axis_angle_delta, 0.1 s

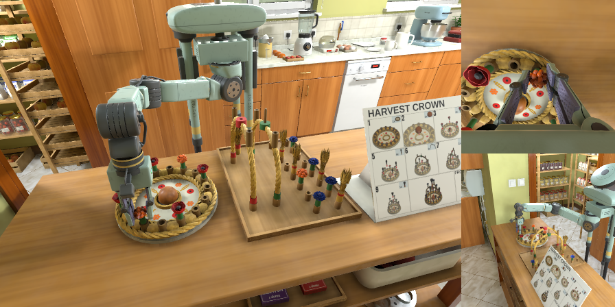R 770 -336 80, 2 -6 -100, 0 -100 6, 30. Base. Camera 1245 -202 522, -82 17 -54, 23 97 -4

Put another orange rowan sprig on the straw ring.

position: -0.1 -0.1 -0.3; rotation: 0.66 0.75 0.00 0.5; gripper: 5.1
base: 0.0 0.0 0.0
